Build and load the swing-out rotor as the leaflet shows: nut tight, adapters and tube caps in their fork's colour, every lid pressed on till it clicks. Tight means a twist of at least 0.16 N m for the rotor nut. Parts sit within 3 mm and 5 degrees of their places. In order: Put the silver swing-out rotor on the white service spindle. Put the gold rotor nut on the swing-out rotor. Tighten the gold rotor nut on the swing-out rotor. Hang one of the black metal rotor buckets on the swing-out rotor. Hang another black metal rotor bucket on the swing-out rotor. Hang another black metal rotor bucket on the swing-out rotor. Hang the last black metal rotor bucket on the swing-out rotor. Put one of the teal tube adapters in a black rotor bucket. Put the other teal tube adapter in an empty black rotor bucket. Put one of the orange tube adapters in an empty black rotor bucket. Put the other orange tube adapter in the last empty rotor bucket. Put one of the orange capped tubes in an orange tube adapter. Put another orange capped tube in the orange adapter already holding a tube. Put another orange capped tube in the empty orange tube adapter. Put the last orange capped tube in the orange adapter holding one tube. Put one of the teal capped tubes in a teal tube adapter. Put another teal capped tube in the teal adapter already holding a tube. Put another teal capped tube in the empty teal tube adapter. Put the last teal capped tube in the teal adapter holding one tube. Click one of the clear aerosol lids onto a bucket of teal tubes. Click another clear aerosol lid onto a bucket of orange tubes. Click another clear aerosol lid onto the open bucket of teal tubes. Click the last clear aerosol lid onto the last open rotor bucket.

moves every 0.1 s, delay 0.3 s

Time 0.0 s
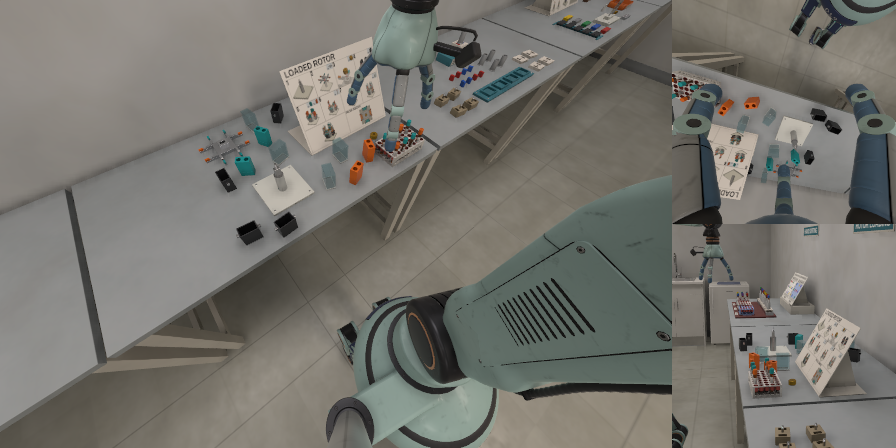C560 R526566346500600500409500459142t500418647i571541647m429541647e544504260

hold
B503500501
B511499504
B523497509
B534496513
B544495517
B553494520
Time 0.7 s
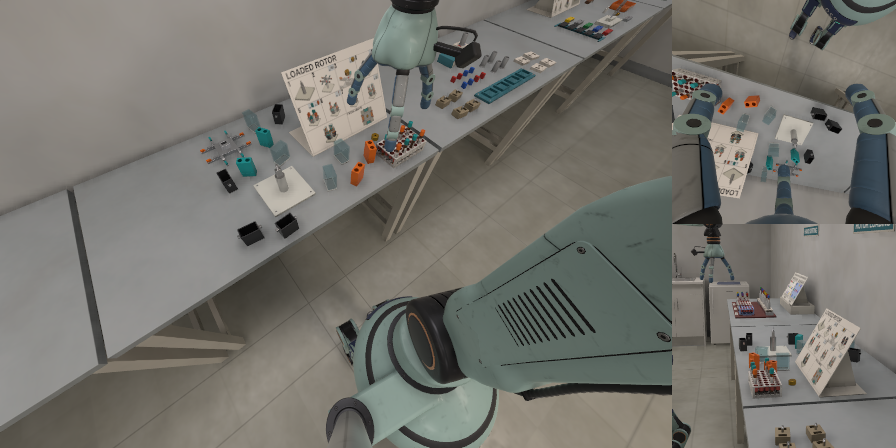C560 R526566346500600501409500459142t500418647i571541647m429541647e544504261

B558493522
B561493524
B564494526
B565494526
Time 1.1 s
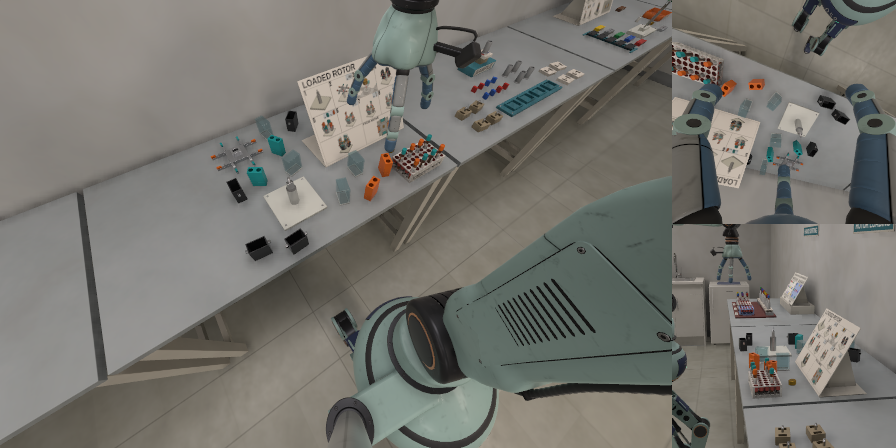C560 R526566346500600500409500459142t500418647i571541647m429541647e544504260

B562493524
B559493522
B552494520
B544495517
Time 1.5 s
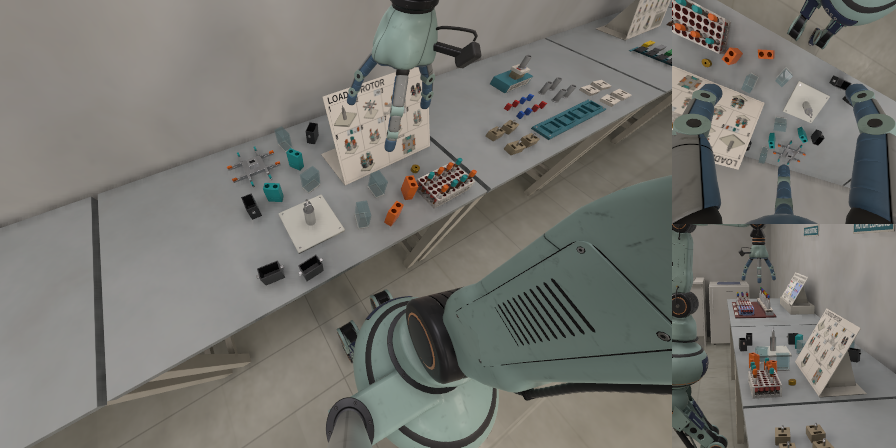C560 R526566345500600500409500459142t500418647i571541647m429541647e545504260

B533497514
B523498510
B512498505
hold
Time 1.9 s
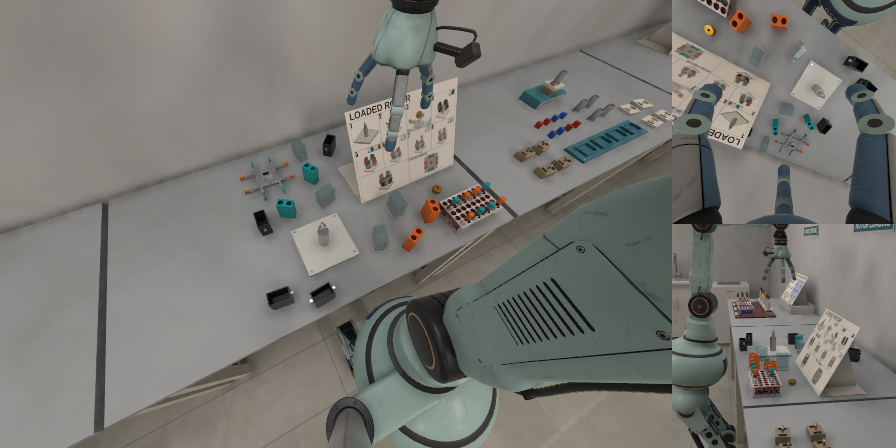C560 R526566345500600500409500459142t500418647i571541647m429541647e544504259

hold
hold
hold
hold
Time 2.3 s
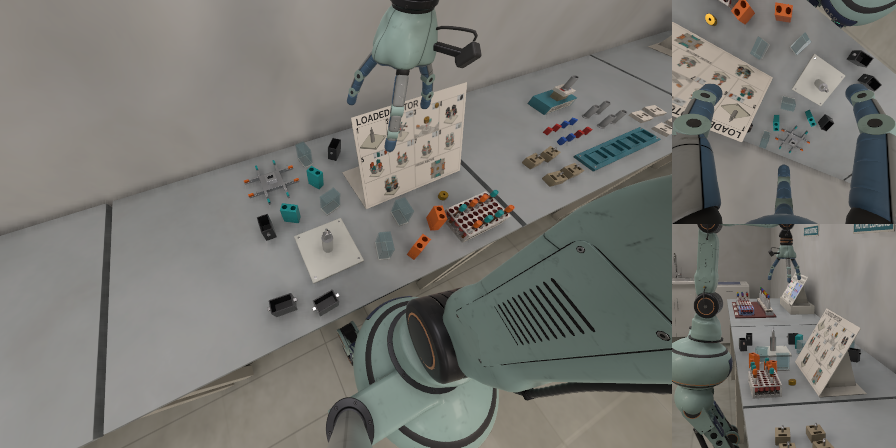C560 R526566345500600500409500459142t500418647i571541647m429541647e544504260

hold
hold
hold
R493495504t500512500i490494500m510494500
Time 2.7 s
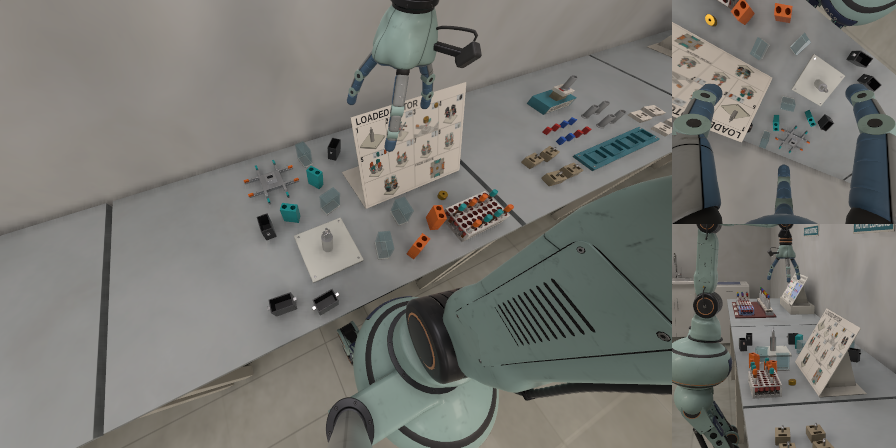C560 R526566346500600500409500459142t500418647i571541647m429541647e544504260

R484492508
R474504514t500510499i491495499m509495499
R465518518t500507499i491495499m509495499
R460528521t500506500i490495500m510495500
R458534522t500506500i490494500m510494500
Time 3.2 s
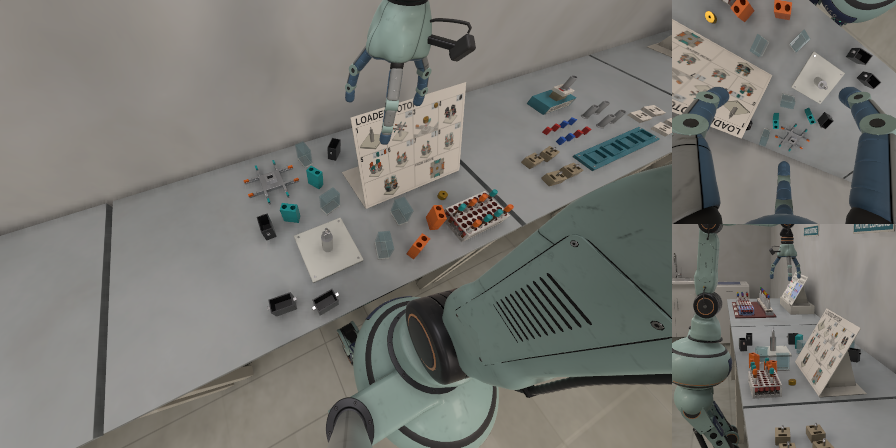C560 R521564348500600501409501459125t500429647i561535647m439535647e543505265

R458537522t500506500i489494500m511494500
R459537521t500507500i490494500m510494500
R459539521t500508500i490494500m510494500
R459540521t500508500i490494500m510494500
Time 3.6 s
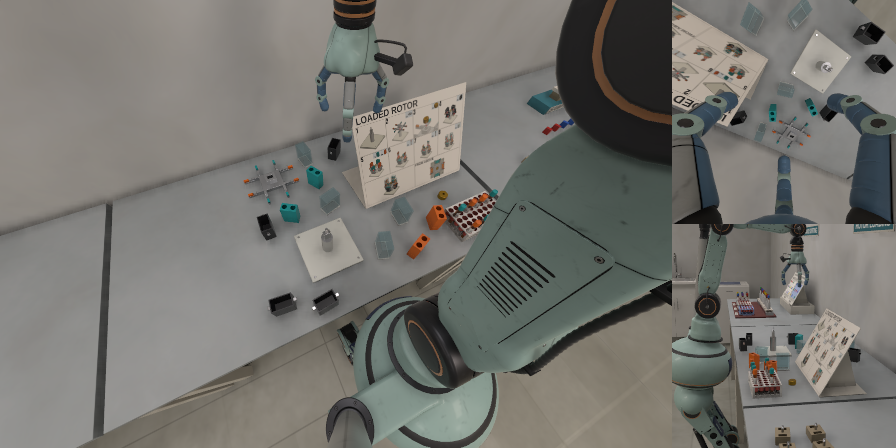C560 R504577357501600500409501459103t500437647i550529647m450529647e537508279

R459540521t500509500i490494500m510494500
R460539521t500509500i496497500m504497500
R461539521t500511500i496498500m504498500
R460540521t500504500i499499500m501499500
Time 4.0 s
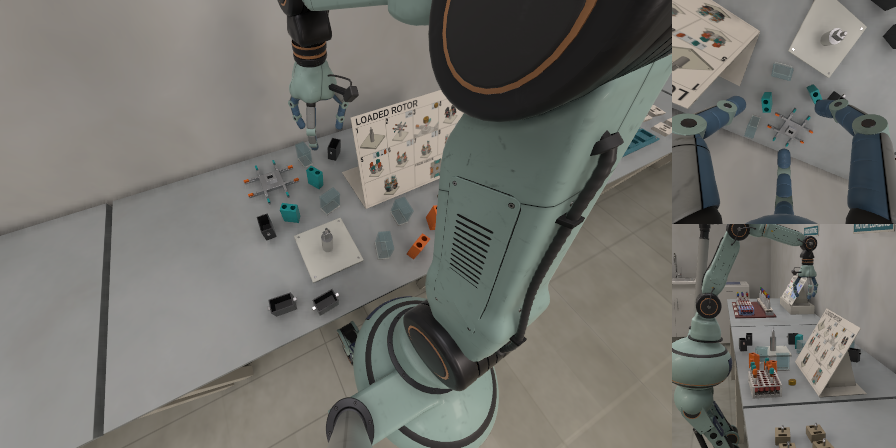C560 R486594367501600500409501459078t500447647i538522647m462522647e526515295

R461540521t500508499i486492497m514492497
R462541520t500504500i499500500m501500500
R463543520501501501500t500505500
R464546519
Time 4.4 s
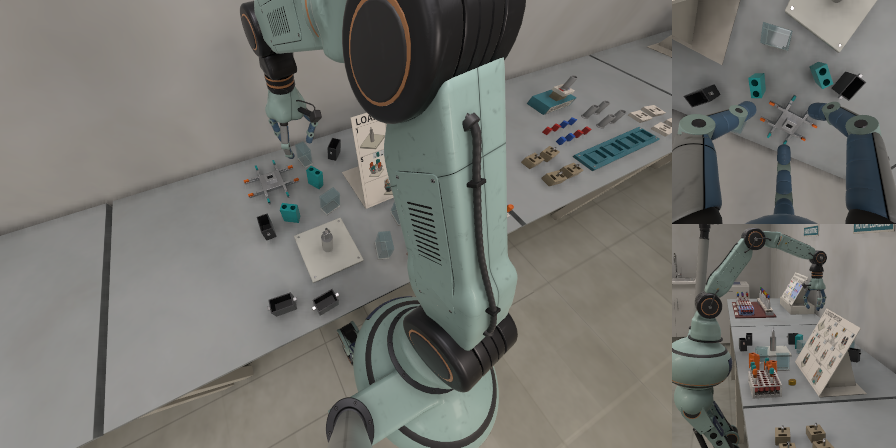C560 R469611376501600500409501459064t500457647i533519647m467519647e513527308

R466547519t500501500
R468545517
R473543515
R479537512
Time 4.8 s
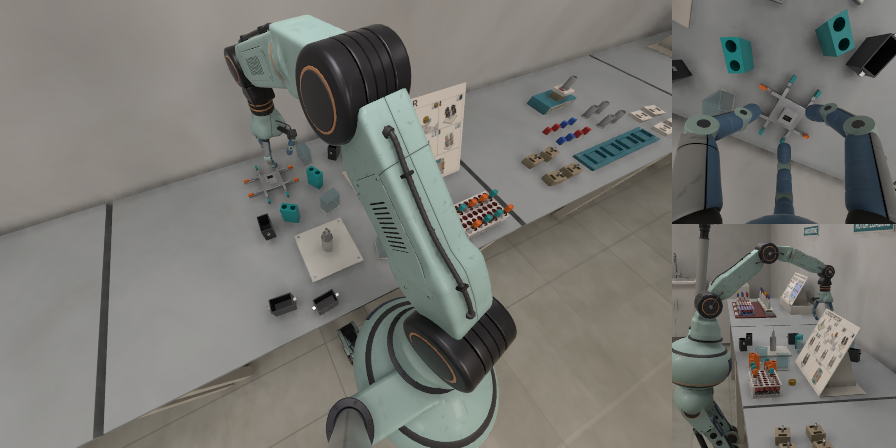C560 R455628383501600500409501459058t500462646i532519647m468519647e504541317

R487528507
R494520504
R498511502500500501500
hold
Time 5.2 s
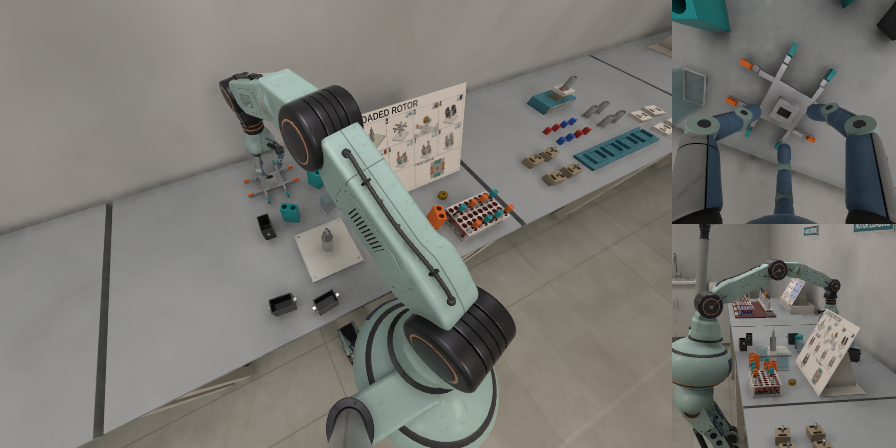C560 R443646390501600500409501459060t500462646i533519647m467519647e495561324

hold
hold
hold
R501505501
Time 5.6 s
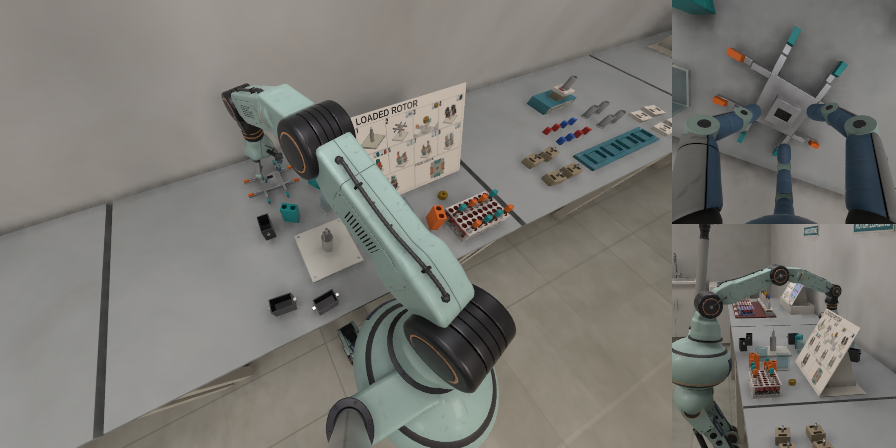C560 R441652391500600500409500459060t500462646i533519647m467519647e493565325

R503511502
R502516502
R501516501
R500513500
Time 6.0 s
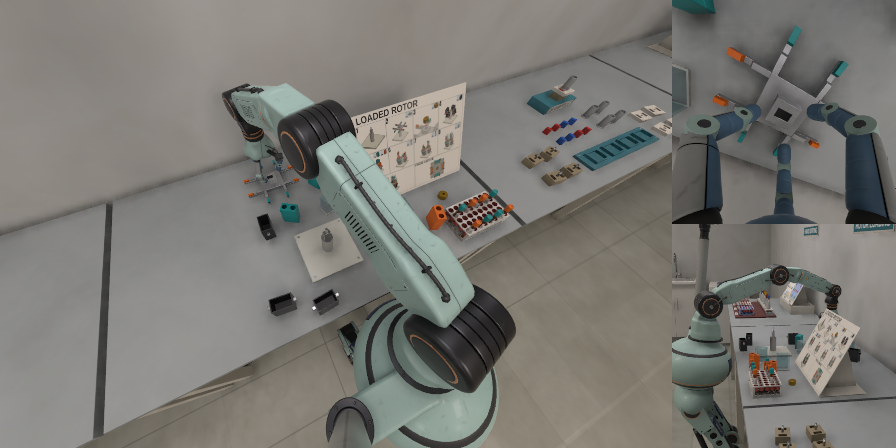C560 R441653391500600500409500459060t500462646i533519647m467519647e493565326

R500508500
hold
hold
hold
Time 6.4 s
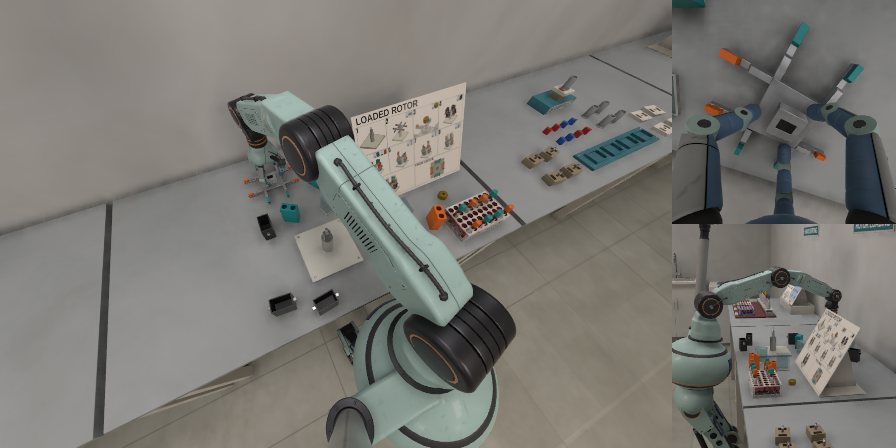C560 R442660391500600500409500459060t500462646i533519647m467519647e493569327

Rt500511500i490494500m510494500
hold
Rt500512500i489494500m511494500
Rt500501500i497498499m503498499
Rt500505497i489494495m510494495
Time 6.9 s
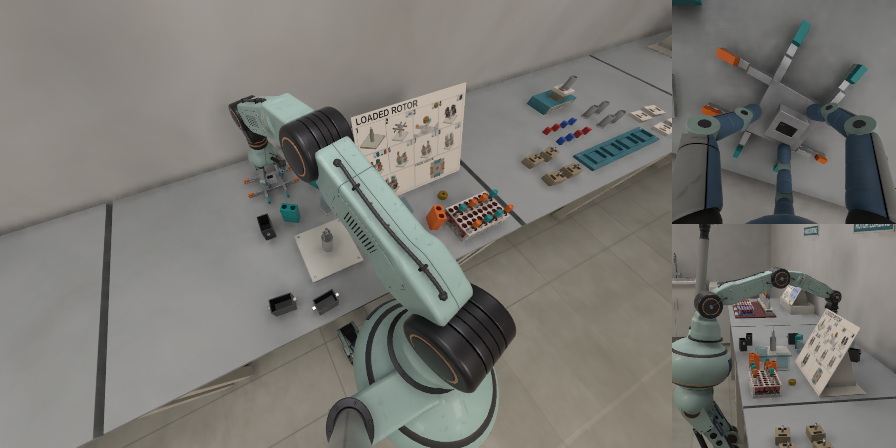C560 R442660391500600500409500459049t500468646i528517647m472517647e493569327

Rt500512494i480489489m520489489
Rt500518491i474486485m526486485
Rt500515493
R500492500m525489487
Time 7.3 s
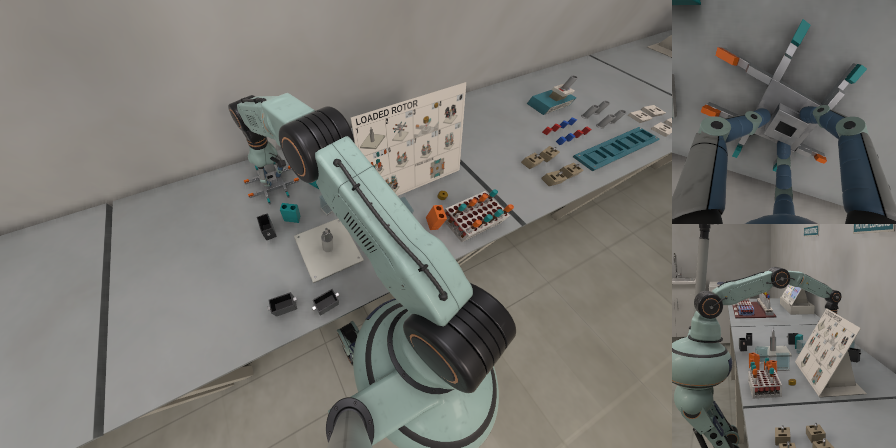C560 R442660391500600500409500459037t500475645i525513646m475513646e493569327

R500480499
R502468495i474489487
R505460489i474490487
R508459481
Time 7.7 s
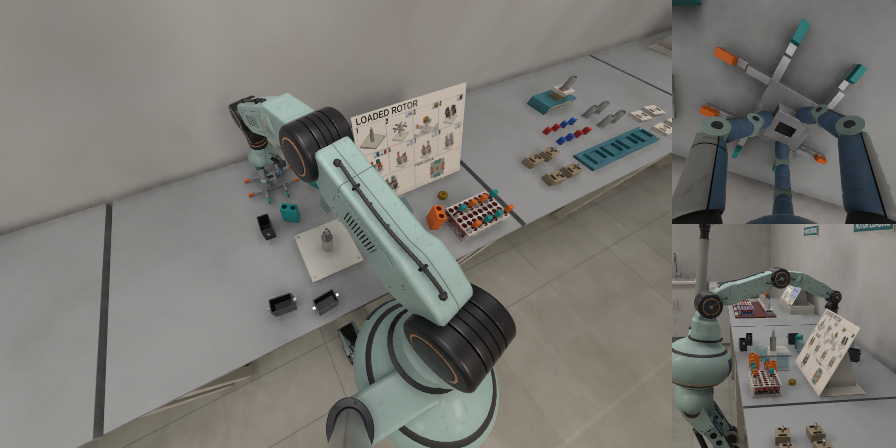C560 R442658391500600500409500459034t500477644i524511645m476511645e493567326

R511465473500500499500
R514472467
R517478464t500513494m526491487
R520481464
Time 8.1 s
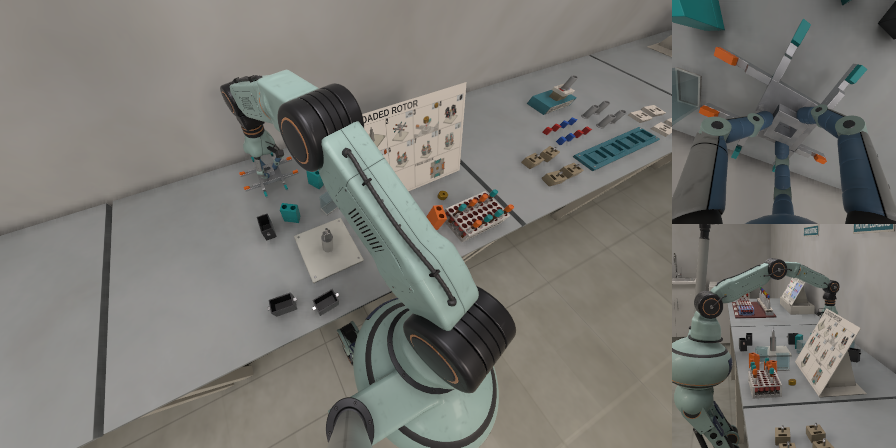C560 R444643385500600500409500459034t500478644i524511645m476511645e497550320

R522482464
R524483466
R526484467
R528483468i473491487
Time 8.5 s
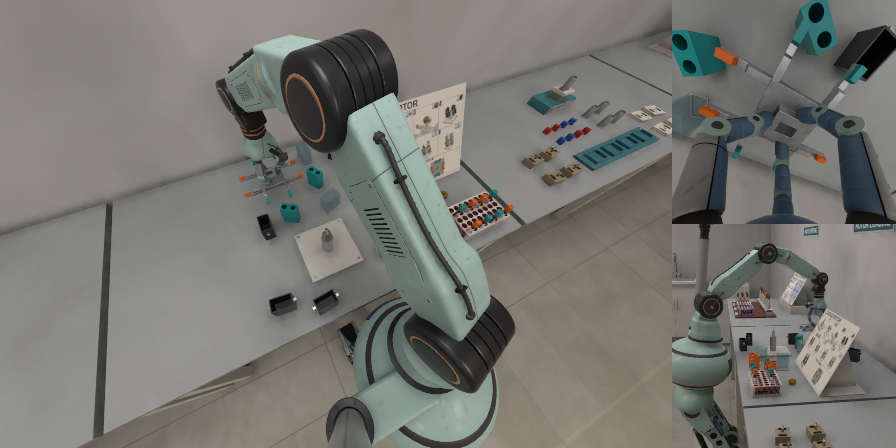C560 R452634370500600501409500459034t500478644i524511645m476511645e505532308

R529483468
R529485469
R530486469
R531486470
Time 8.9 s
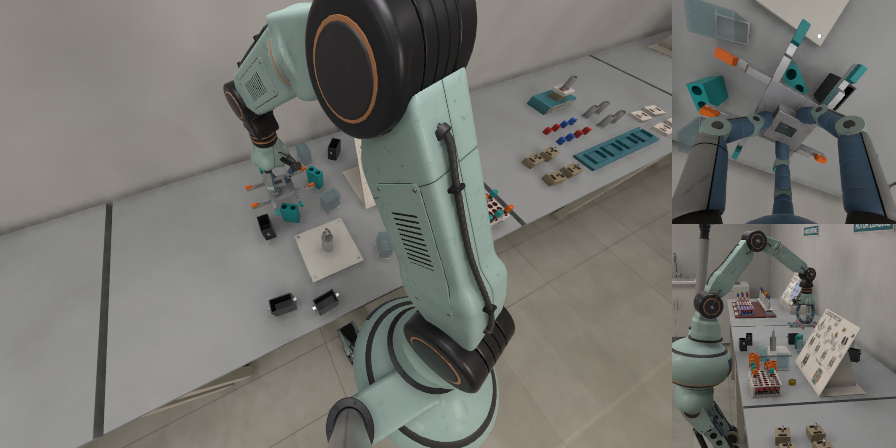C560 R463627355500600501409500459034t500478644i524511645m476511645e515520297

R531487470i473491487m527492487
R531489469499499500500
R530492469
R530496468
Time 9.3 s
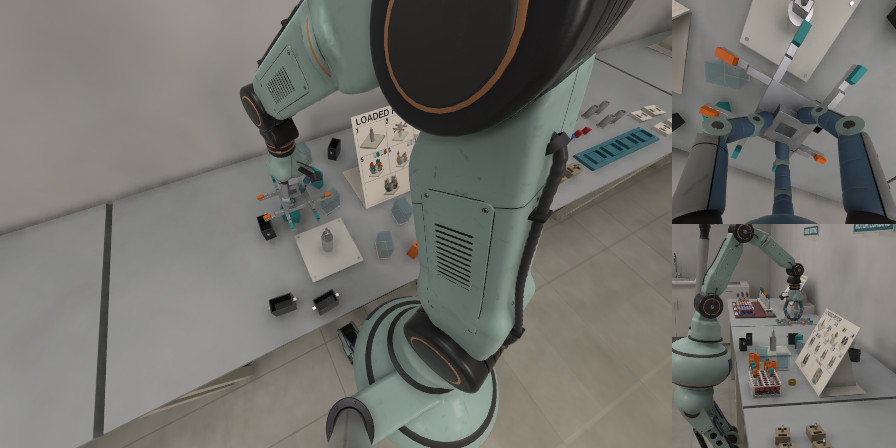C560 R476622341500600501409500459034t500478644i524512645m476511645e527511284

R530501469
R524506476
R515511485
R506510494
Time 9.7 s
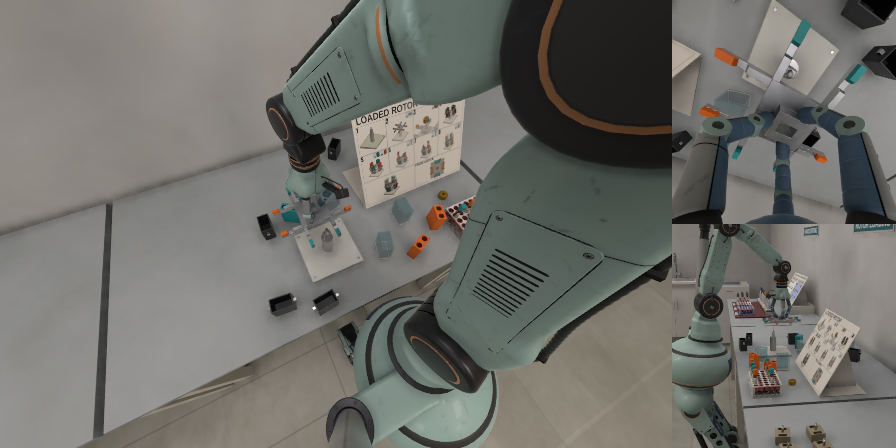C560 R489620327500600500409500459034t500479644i524512645m476512645e538506272

R501505498t500511495i472491486
hold
hold
Rm528491486
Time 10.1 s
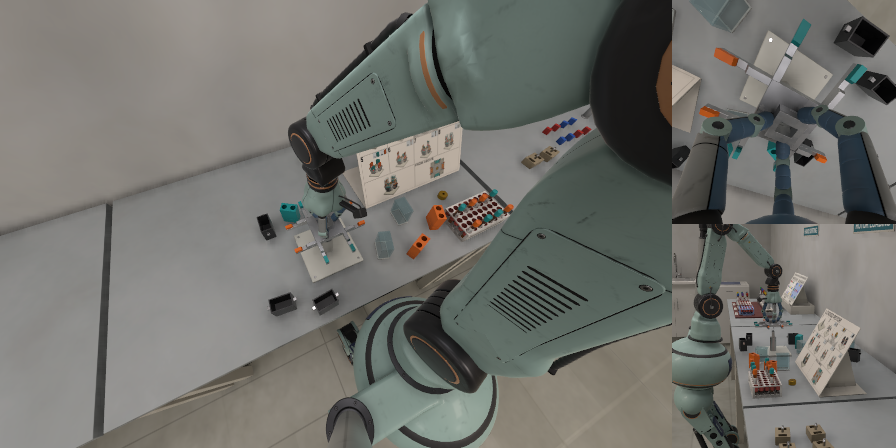C560 R495624322500600500409500459034t500479644i524512645m476512645e539506271

hold
Ri471491486
hold
hold
R501498501500500501500
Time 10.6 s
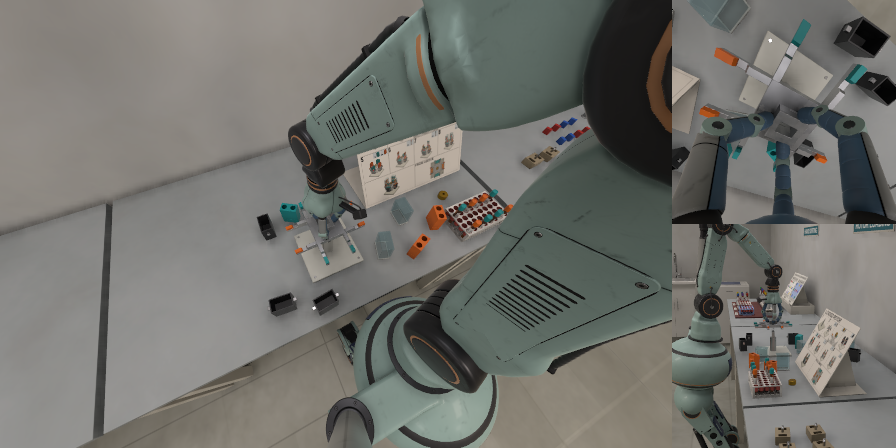C560 R495624321500600500409500459034t500478644i524512645m476512645e539506271

R502499503499500502500
R502500503499500502500
R501500501t500510496i471492485
R501501500
R500503500m529492486
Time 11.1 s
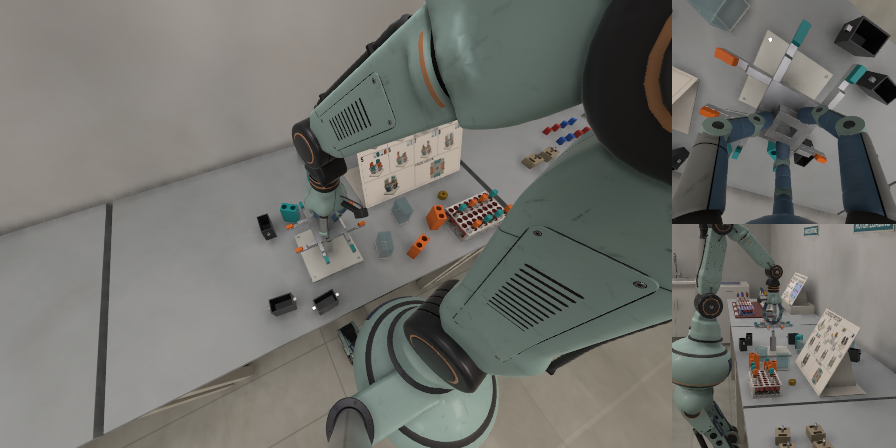C560 R496624322498600499409498459034t500478644i524512646m476512645e539506271

R500504500
R500504500
R500504500
R500504500i470491485
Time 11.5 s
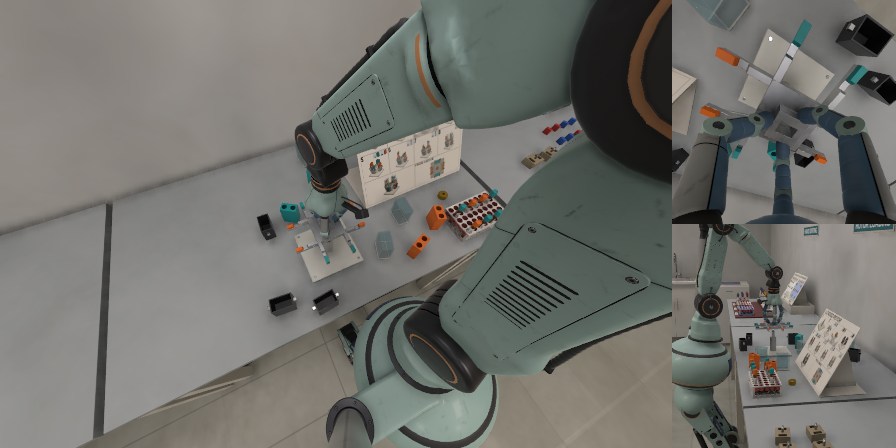C560 R496626322498600499409498459034t500479644i524512645m476512645e538506272

R500504499m529492485
R500504499
R500504500
R500504500i470492485
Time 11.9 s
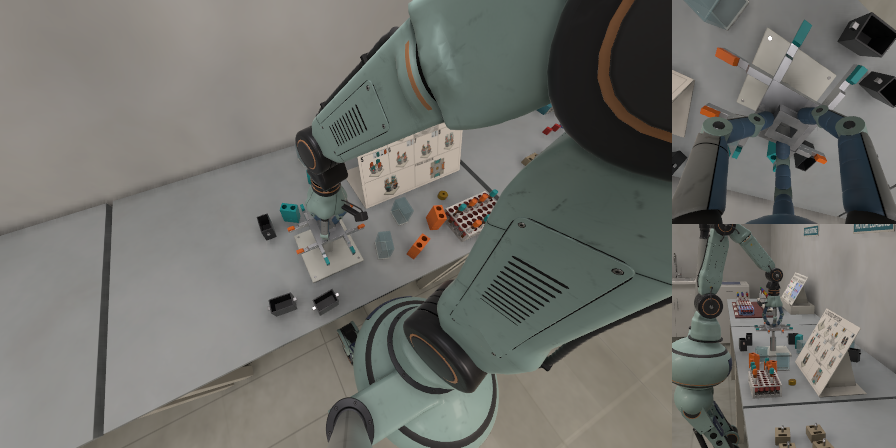C560 R496628322498600499409498459034t500479644i524512645m476512645e537506273

R501504500t500509496
R501504500
R500504500i471492485m529493486
R500504500
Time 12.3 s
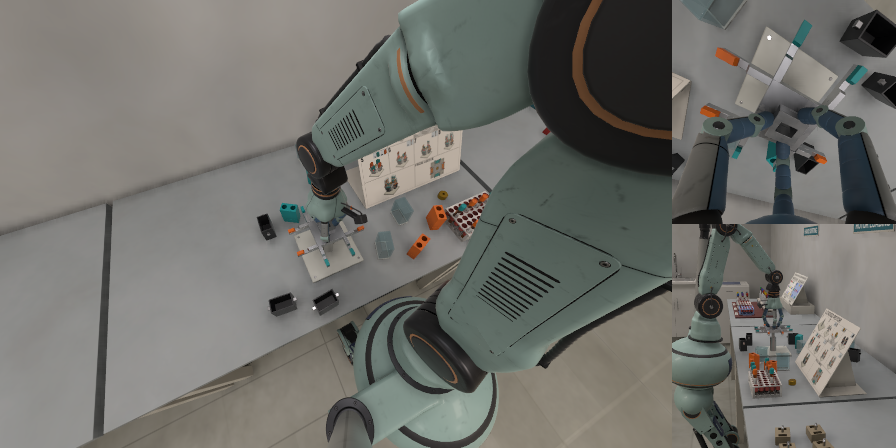C560 R496631322498600499409498459034t500479644i524513645m476512645e536507275

R500504500i471492486
R500504500
R500504500
R500504500i471492485
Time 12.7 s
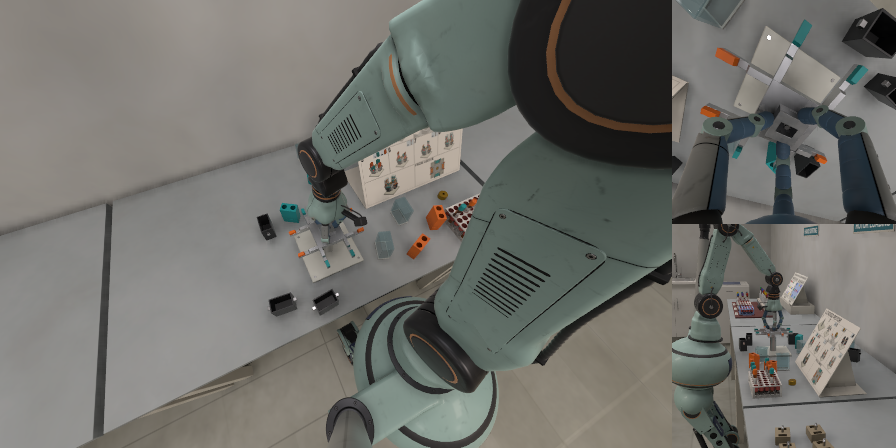C560 R496634322498600499409498459034t500479644i524513646m476512645e535507277

R500504500
R500504500
R500504500t500508496
R500504500
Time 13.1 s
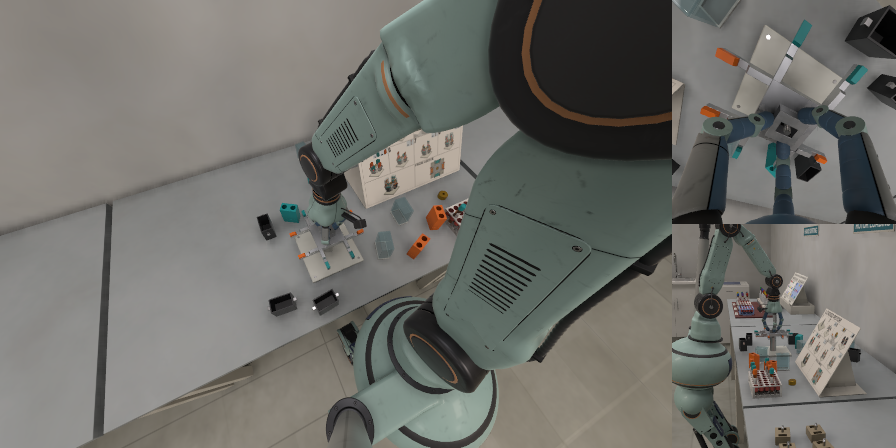C560 R496636322498600499409498459034t500479644i524513646m476512645e533508278

R500504500i471493485
R500504500
R500503500i471493486
Rt500508497
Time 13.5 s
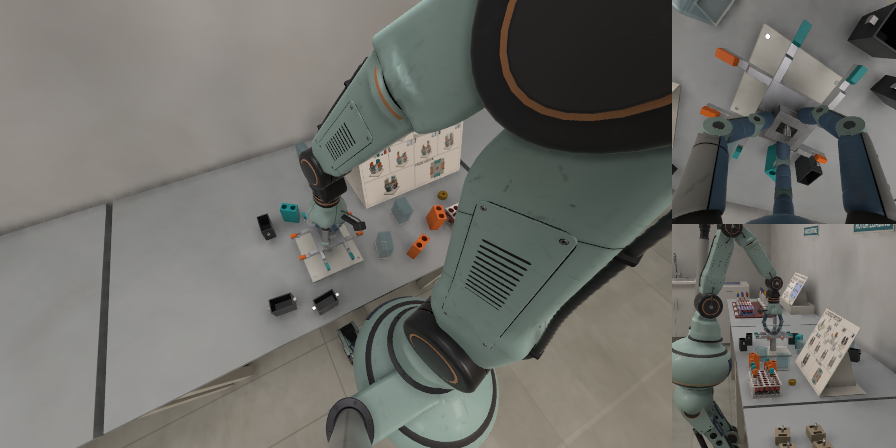C560 R496639322498600499409498459034t500479644i524513645m476512645e532509280

R500498500m529493486
hold
hold
R500499500t500507497
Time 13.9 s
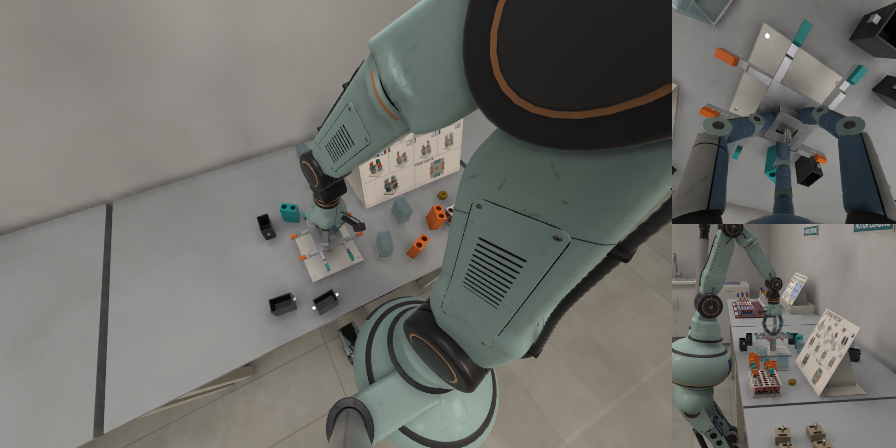C560 R496639322498600499409498459034t500479644i524513645m476512645e532509280

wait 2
R500498500t500506497i476492489m523492489
Rt500502499i490498497m510498497
R500498500t500499500i501500500m499501500
R500496500t500497500i502502500m498502500
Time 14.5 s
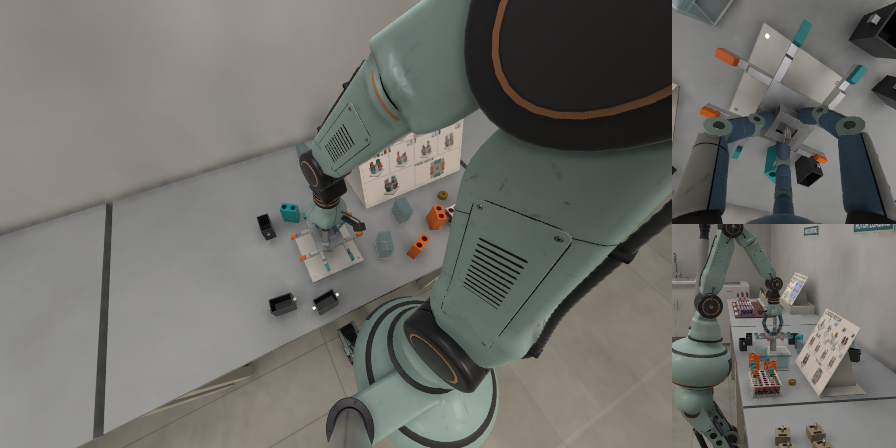C560 R496639322498600499409498459034t500479644i524513645m476512645e532509280

R500495500t500496500i503502500m497502500
R501493500
R501486500
R504478502499501500500t500496501i500501500m500501500
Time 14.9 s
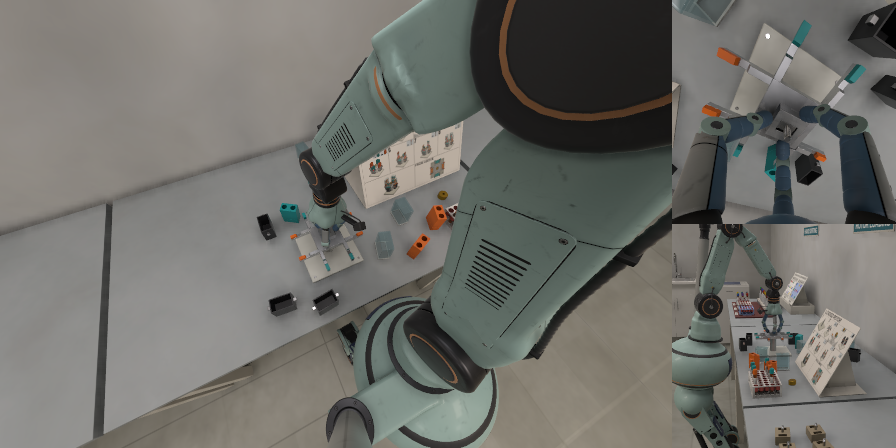C560 R496637322498600499409498459041t500475644i527514646m474514646e533508279

R520477510499504500500t500495501i500501500m499502500
R537483518500506500500t500495502
R548492524500507499500i501501501m499501501
R554501526500508499500t500498501
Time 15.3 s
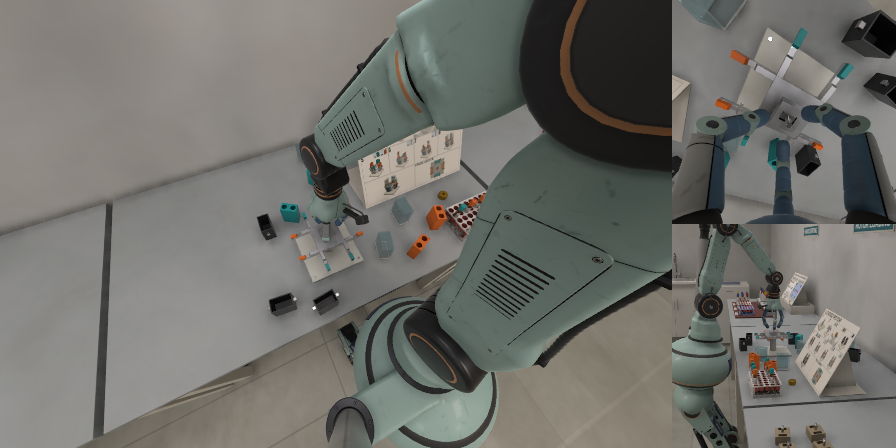C560 R500629324497600498408497461045t500471645i528515646m472515646e538506274

R556507527500509499500
R555510527500509498500
R556512527500509498500
R556512527501509498500
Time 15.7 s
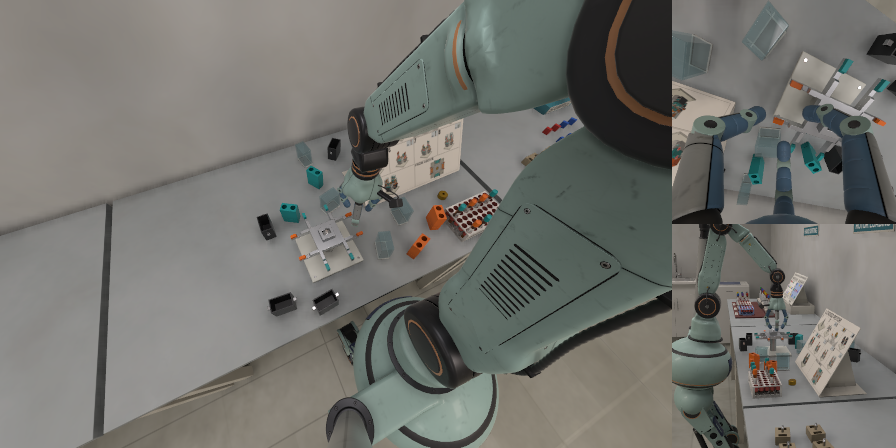C560 R522628335497600498404496472049t500468646i529516647m471516647e541506274

R556512527501510498500
R555512528501510498500
R556513528500513498500
R554513527500515498500
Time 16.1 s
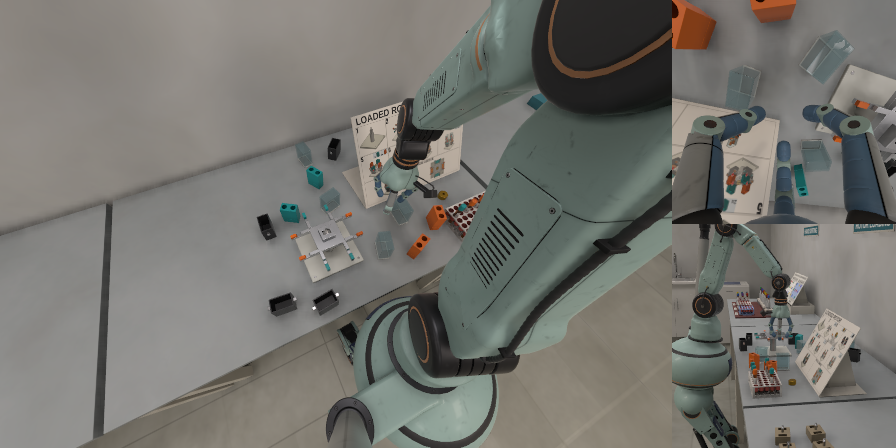C560 R546633346498600499401497486050t500468646i529516647m471516647e543509285

R554514526501516498500
R555516527501516498500
R555518527501516498500
R552519526500515498500
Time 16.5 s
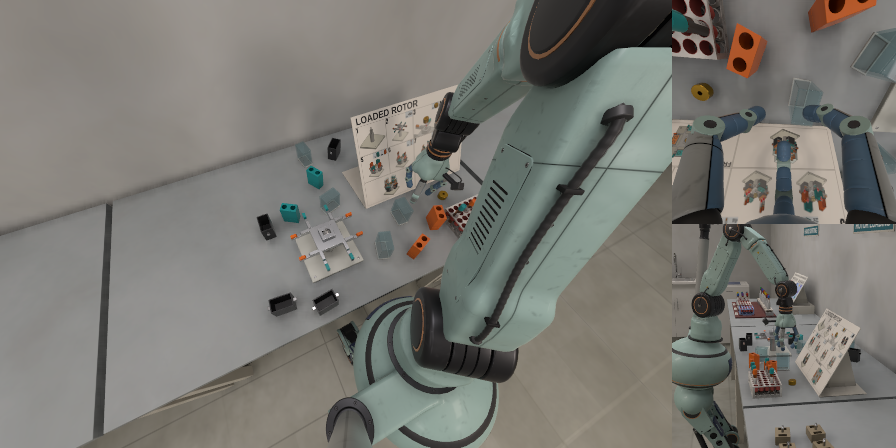C560 R567638356498600499400498504050t500468646i529516647m471516647e549513296

R544522522500512499500
R536525518501510499500
R523523511501506499500
R512519506501503499500
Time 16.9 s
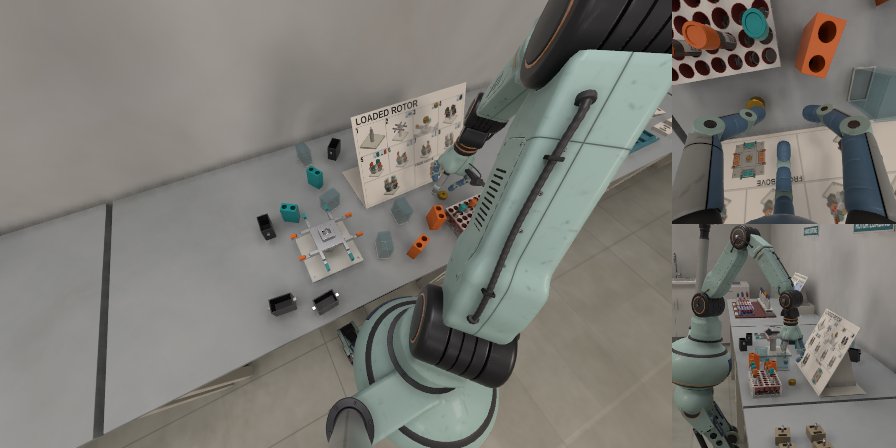C560 R592647368499600499404499529050t500468646i529516647m471516647e564525312

R503511502
hold
hold
R500500500
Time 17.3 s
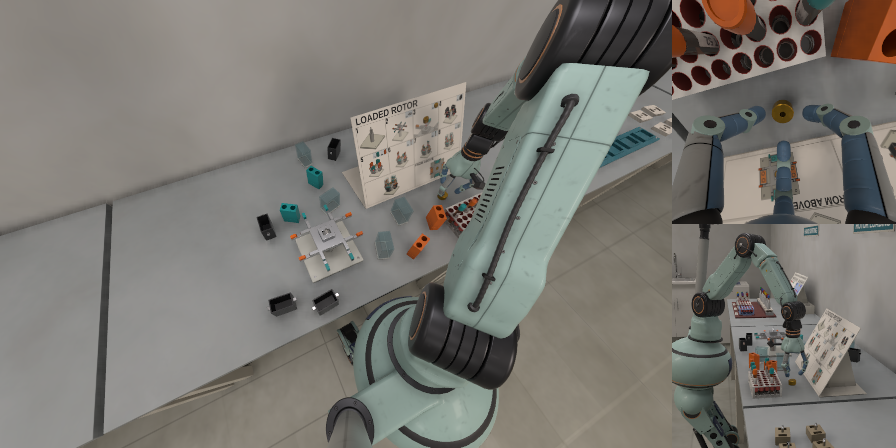C560 R599654371499600500406500534050t500468646i529516647m471516647e568530318

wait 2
R501507501t500502500i496498499m504498499
R501513502t500506498i491495497m509495497
R501516502t500502500i496498499m504498499
R500516501t500499501i502501501m498501501
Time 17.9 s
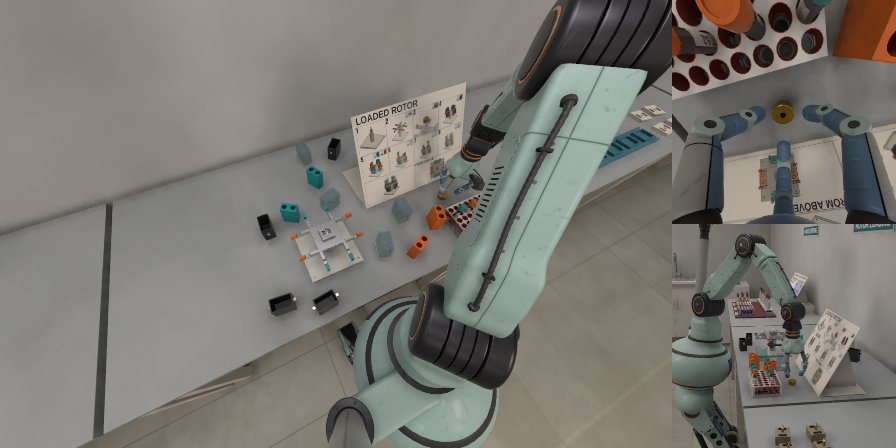C560 R599655372500600500406500534049t500468646i529516647m471516647e569531319

R500513500
R500508500i503502501m497502501
hold
hold
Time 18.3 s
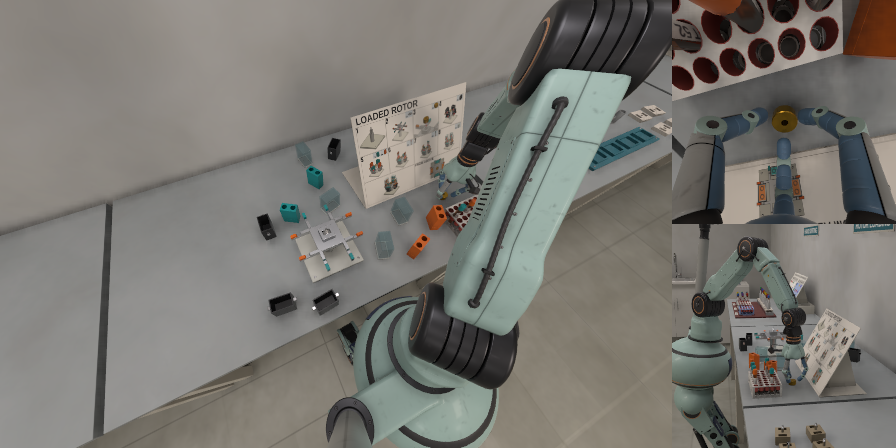C560 R599661372500600500406500534041t500470646i524514646m476513646e570534321

hold
Rt500513500i489494500m511494500
Rt500505498i494497498m505497498
Rt500504500i496498500m503498500
